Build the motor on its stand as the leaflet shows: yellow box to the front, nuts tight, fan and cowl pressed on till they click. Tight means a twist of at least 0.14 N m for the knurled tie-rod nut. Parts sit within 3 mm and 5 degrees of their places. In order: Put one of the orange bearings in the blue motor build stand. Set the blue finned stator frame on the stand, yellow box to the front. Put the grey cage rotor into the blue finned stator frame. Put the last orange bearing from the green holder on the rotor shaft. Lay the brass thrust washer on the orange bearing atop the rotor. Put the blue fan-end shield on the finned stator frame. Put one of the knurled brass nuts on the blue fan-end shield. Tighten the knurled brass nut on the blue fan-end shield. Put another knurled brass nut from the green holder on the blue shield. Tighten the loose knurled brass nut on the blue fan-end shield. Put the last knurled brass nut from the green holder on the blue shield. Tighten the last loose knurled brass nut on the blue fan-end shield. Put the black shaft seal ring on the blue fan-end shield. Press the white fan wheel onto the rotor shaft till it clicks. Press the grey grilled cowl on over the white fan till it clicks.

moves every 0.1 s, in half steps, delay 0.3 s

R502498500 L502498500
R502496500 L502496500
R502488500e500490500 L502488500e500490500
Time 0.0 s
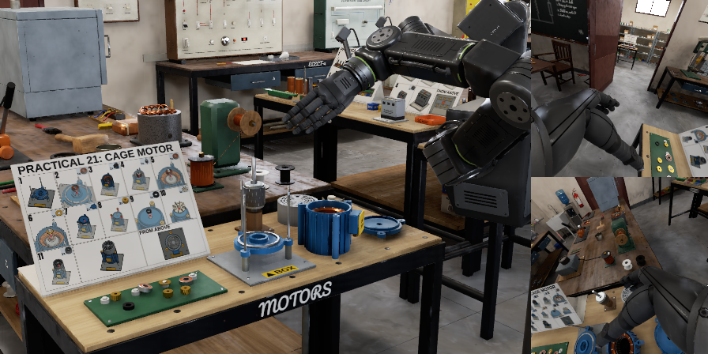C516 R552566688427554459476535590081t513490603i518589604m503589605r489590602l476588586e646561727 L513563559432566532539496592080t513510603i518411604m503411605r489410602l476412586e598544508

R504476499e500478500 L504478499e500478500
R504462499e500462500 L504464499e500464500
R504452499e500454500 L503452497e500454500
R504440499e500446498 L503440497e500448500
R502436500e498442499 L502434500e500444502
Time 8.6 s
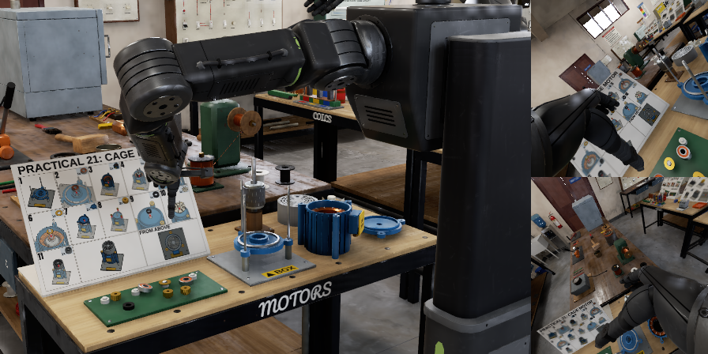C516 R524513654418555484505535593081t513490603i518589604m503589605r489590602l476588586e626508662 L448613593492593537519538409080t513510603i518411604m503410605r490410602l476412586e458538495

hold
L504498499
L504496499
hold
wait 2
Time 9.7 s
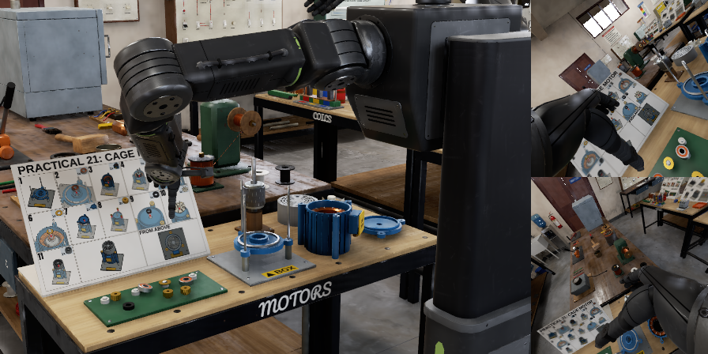C516 R524513654418554483505536593081t513490603i518589604m503589605r489590602l476588586e626509662 L448613593492593537519537409080t513510603i518411604m503410605r490410602l476412586e458538495

R477540438401494523500
R477534427372498526500
R480518424344504526500
R486496438319512524500
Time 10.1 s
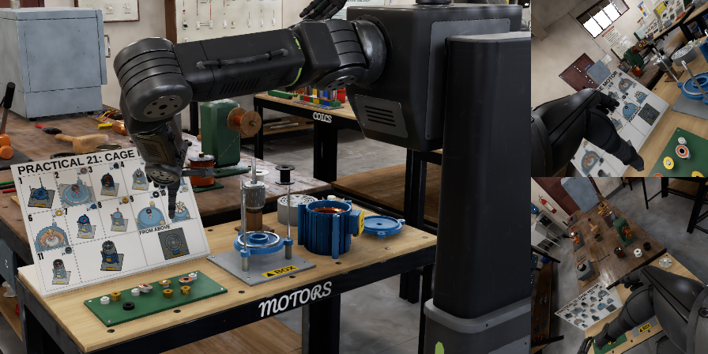C516 R521518646415538464498566575081t513490603i518589604m503590605r489590602l476588586e625515664 L448613593492593537519537409080t513510603i518411604m503410605r490410602l476412586e458538495

R492476467295520517500
R497464513274528509500
R504466569256534501500
R511490627246538495500
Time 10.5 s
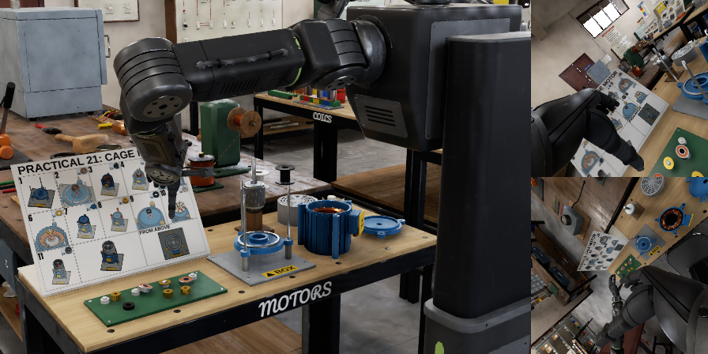C516 R517518635410483459487598487081t513490603i518589604m503590605r490590602l476588586e627531666 L448613593492593537519537409080t513510603i518411604m503410605r490410602l476412586e458538494

R522532674239538491500
R535588703236540487500
R550648708241542488500
R567702690249546489500
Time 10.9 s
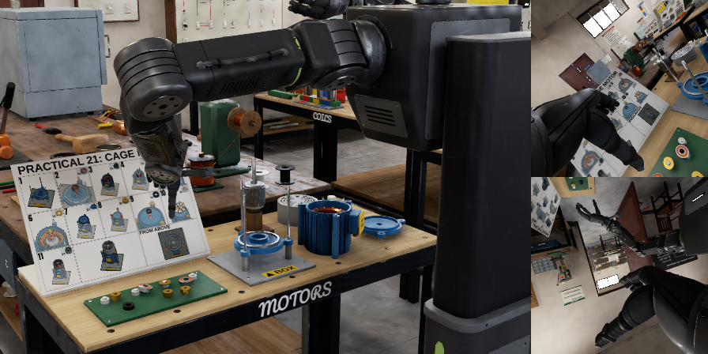C516 R517514654408471524474503404081t513490603i518589604m503590605r489590602l476588586e633551662 L448613593492593537519537409080t513510603i518411604m503410605r490410602l476412586e458538494

R583740653263550489500
R595758607282552489500
R602754558304554488500e555550436
R603732519328552487500e550540441
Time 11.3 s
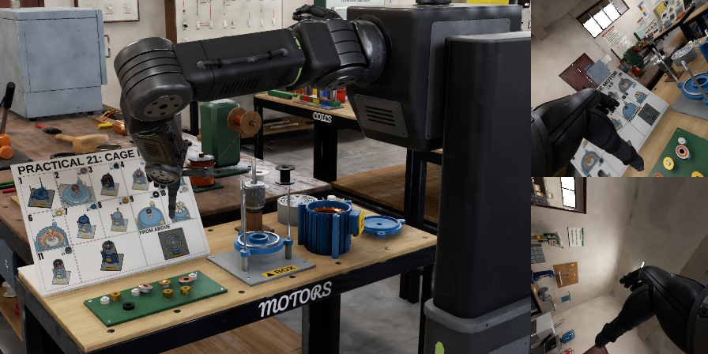C516 R527545687418539542454411493081t513490603i518589604m503590605r490590602l476588586e644566652 L448613593492593537519537409080t513510603i518411604m503410605r490410602l476412586e458538494

R598700489355548486500e542530449
R586660472382540486500e536518459
R567618468411532488500
R547576473440522491500
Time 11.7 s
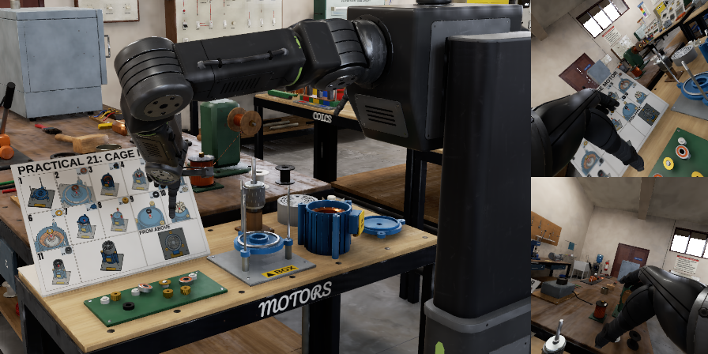C516 R544586693428570503463458583081t513490603i518589604m503590605r489590602l476588586e653573642 L448613593492593537519537409080t513510603i518411604m503410605r490410602l476412586e458538495

R527542483468512493500
hold
hold
hold
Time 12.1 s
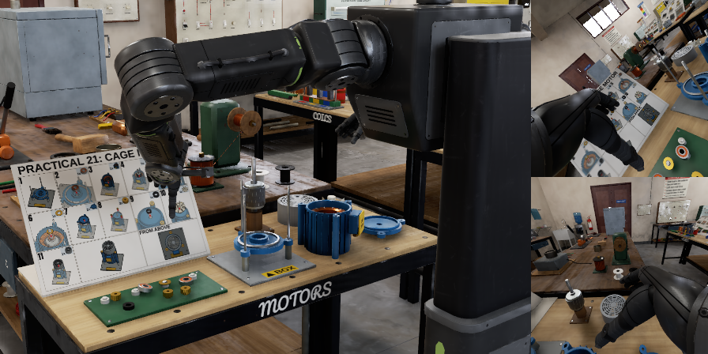C516 R553602688431570484475498597081t513490603i518589604m503590605r490590602l476588586e657575638 L448613593492593537519537409080t513510603i518411604m503410605r490410602l476412586e458538495

hold
hold
R501498498
R503498497
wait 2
R501498498
hold
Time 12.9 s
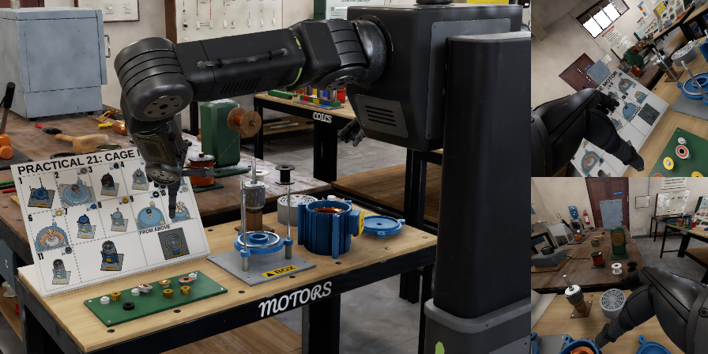C516 R554603688432571483476500597081t513490603i518589604m503590605r490590602l476588586e657574638 L448613593492593537519537409080t513510603i518411604m503410605r490410602l476412586e458538495

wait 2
Lr500503501
Li501500500m501500500r500520500l501510505
Li502500500r501549484l504536503
Lm502500500r502550462l506553484
Lr502530458l504540461
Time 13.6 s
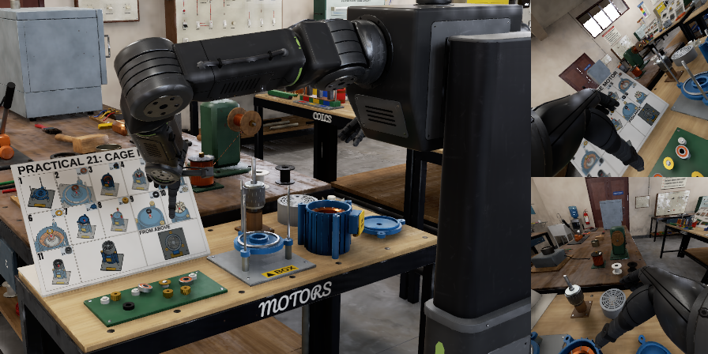C516 R554603687432571483476500597081t513490603i518589604m503590605r490590602l476588586e657574638 L448613593492593537519537409080t513510603i518411604m504410605r490417603l477414587e458538495

Lr501508474
Ll500500482
Lr500500495l500499494
L502508501498496499500t500496501i500507501m500504500r500499496
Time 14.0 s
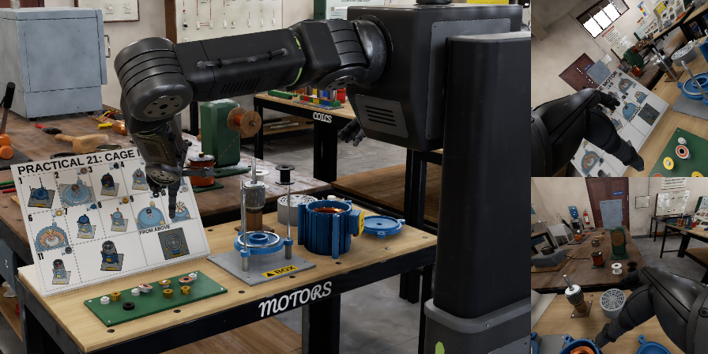C516 R554603687432571483476500597081t513490603i518589604m503590605r490590602l476588586e657574638 L448613593492593537519537409080t513510603i520411604m505410605r492467561l482468557e458538495

L505532511491486496500t500491501i500512501m500510500
L509560521484476491500t500489501i500514500m500512500
L510580526477468489500t500487500i500511500m500512500
L512586526473466488500t500488500i500505500m500512500
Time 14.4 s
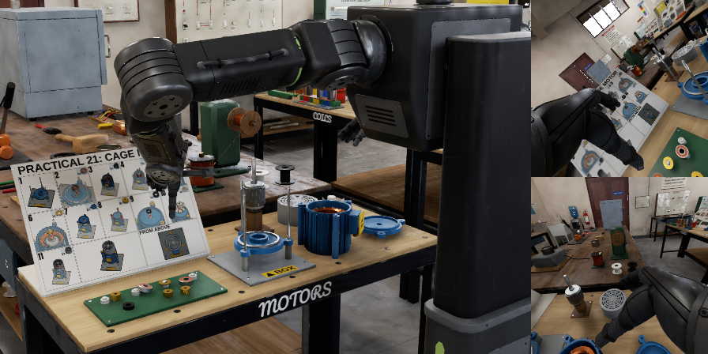C516 R554603687432571483476500597081t513490603i518589604m503590605r490590602l476588586e657574638 L448614593492593535521536409076t513506604i520419605m505415605r492466556l482467551e457539496

L512588526473466488500t500495500i500505500m500505500
L512586526473466490500t500495500i500504500m500505500
L512586526473466490500t500494500m500502500l501500499
L512584526475466489500t499500500i500501500m500501500
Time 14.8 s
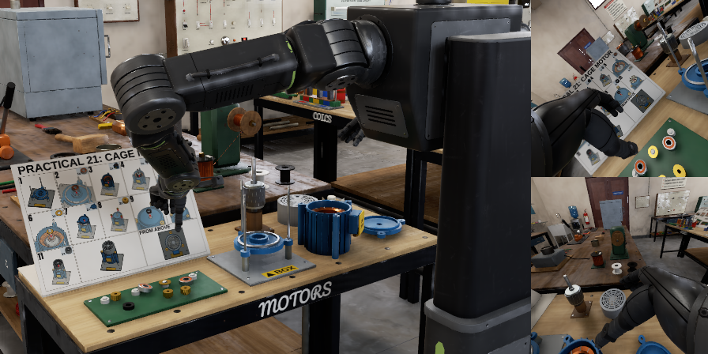C516 R554603687432571483476500597081t513490603i518589604m503590605r490590602l476588586e657574638 L450629598494598520540521411050t513492605i520429605m505429605r492466556l482467551e453547507

L510582524477470491500t500498500i500502500m500502500
L506578519482476492500t500501500i500501500m500501500e503542573
L505572511t500499500
L503558505i500499500
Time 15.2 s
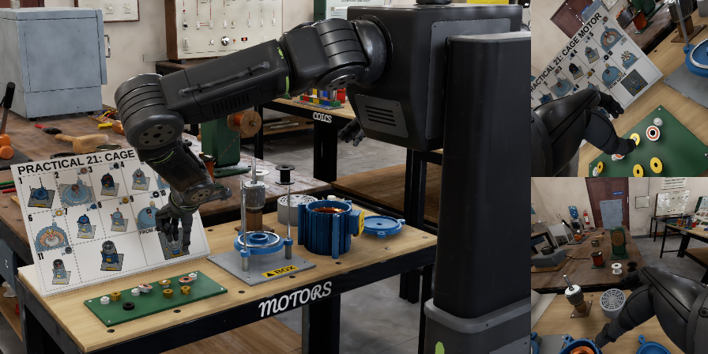C516 R554603687432571483476500597081t513490603i518589604m503590605r490590602l476588586e657574638 L452643602498600505558505419045t512490605i520432605m505431605r492466555l482467550e452556521

L504538499498498500500
R501498498
hold
hold
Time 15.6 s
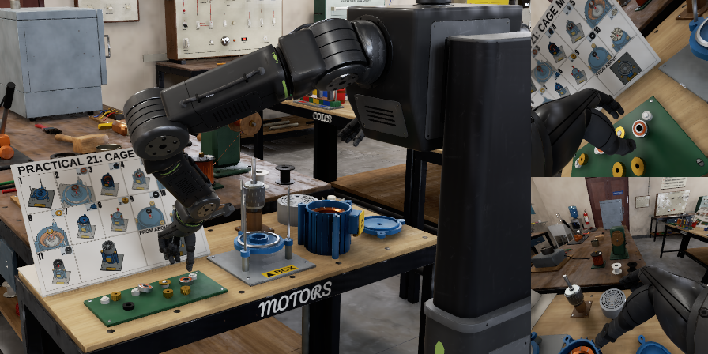C516 R554603687432571483476500597081t513490603i518589604m503590605r490590602l476588586e657574638 L452654603500600500563500422044t512489605i520432605m505432605r492466555l482467550e453562528

hold
hold
hold
L498498499
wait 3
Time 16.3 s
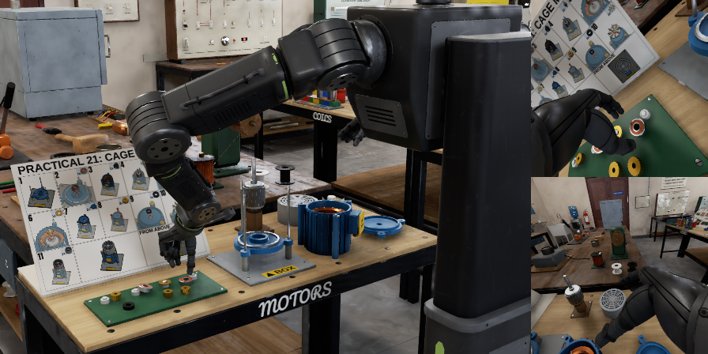C516 R554603688432571483476500597081t513490603i518589604m503590605r490590602l476588586e657574638 L452655603500600500563500422044t512489605i520432605m505432605r492466555l482467550e454562529

L507512503
L510524506
L512532506
L509532504
L504530501
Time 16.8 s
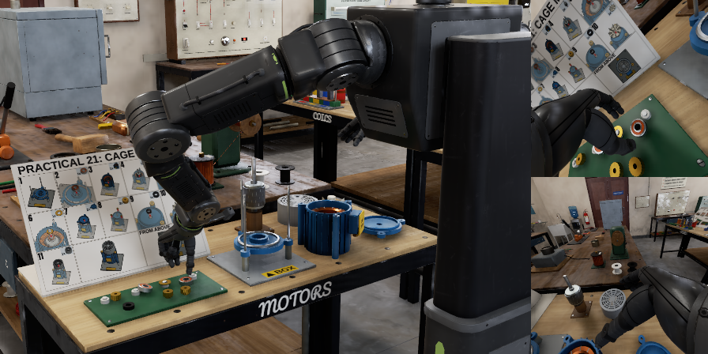C516 R554603687432571483476500597081t513490603i518589604m503590605r490590602l476588586e657574638 L452656603500600500563500422044t512489605i520432605m505432605r492466555l482467550e454563529

L502526500
L501518498
hold
L502502500
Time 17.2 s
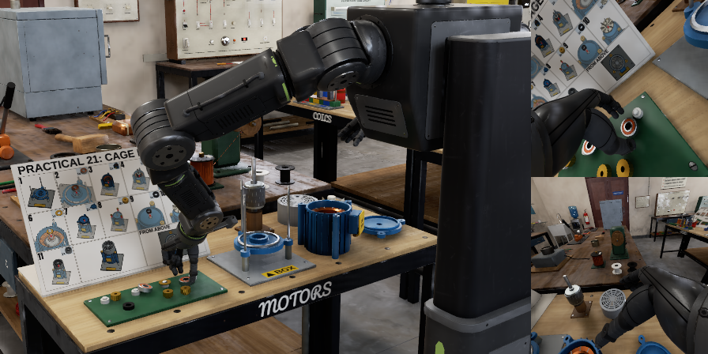C516 R554603688432571483476500597081t513490603i518589604m503590605r490590602l476588586e657574638 L453661604500600500563500422044t512489605i520432605m505432605r492466555l482467550e456567532

hold
hold
Lt500495500i500505500m500505500
hold
Lt500495500i500505500m500505500
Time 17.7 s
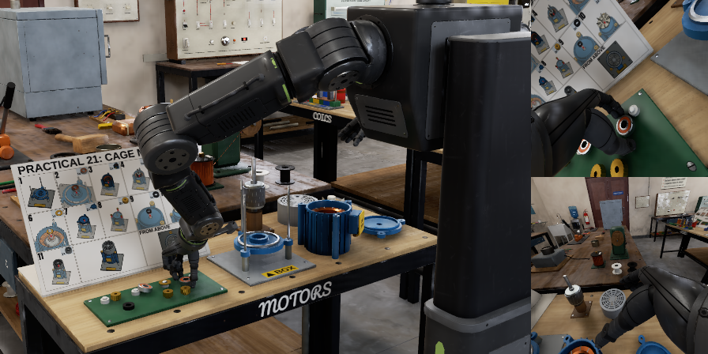C516 R554603687432571483476500597081t513490603i518589604m503590605r489590602l476588586e657574638 L453663604500600500563500422044t512489605i520432605m505432605r492466555l482467550e456568532

Lt500496500i500505500m500505500
Lt500496500i500505500m500505500
Lt500496500i500505500m500505500
Lt500495500i500505500m500505500
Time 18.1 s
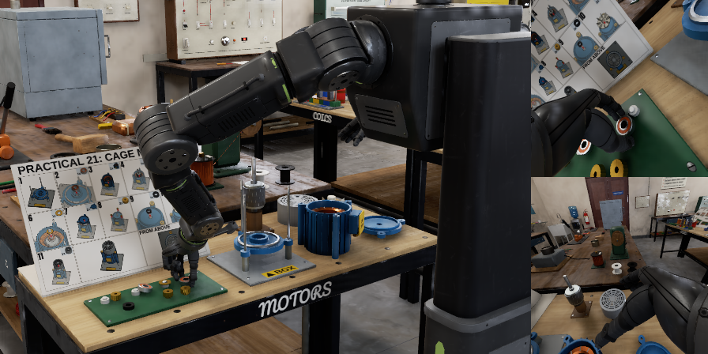C516 R554603688432571483476500597081t513490603i518589604m503590605r490590602l476588586e657574638 L453663604500600500563500422032t513483605i520438605m505438605r492466555l482467550e456568532

Lt500499500i501500500m500505500
Lt500495499i500502499m500501499
Lt501489497i499505498m500503498r500500498l500500499
Lt501490498i499505499
Lt500498500i500501500m500502500r500500499
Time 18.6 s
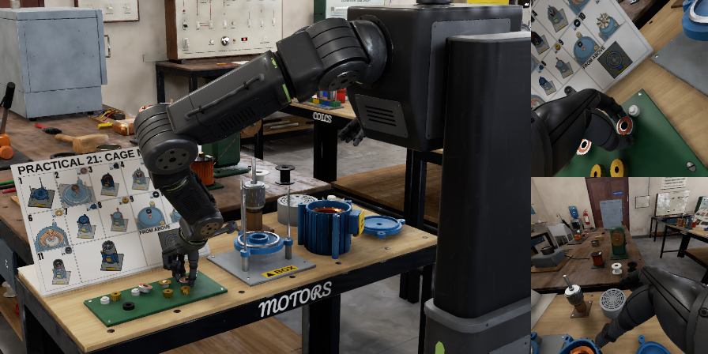C516 R554603688432571483476500597081t513490603i518589604m503590605r490590602l476588586e657574638 L453663604500600500563500422027t513482605i520441606m505443606r492466555l482467550e456568532

Lt500502501i500499501m500500501r500500501l500500501
Lt500503500i500498500m500499500
Lt500503500i500497500m500498500r500500501
Lt500503500i500497500m500497500
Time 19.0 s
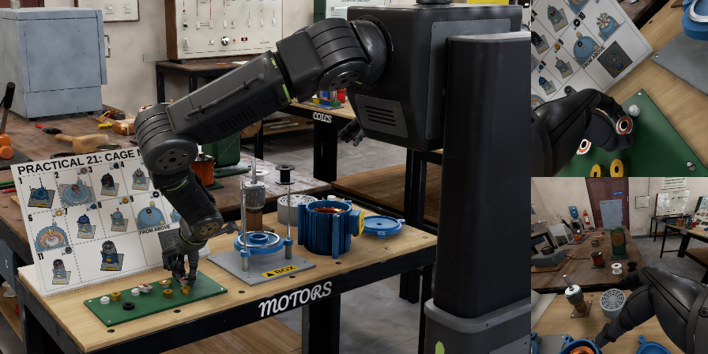C516 R554603687432571483476500597081t513490603i518589604m503590605r490590602l476588586e657574638 L453663604500600500563500422027t513482605i520441605m506443605r492466554l482467549e456568532

Lt500506500i500494500m500493500
Lm500493500
Li500496500m500494500
Lt500499500
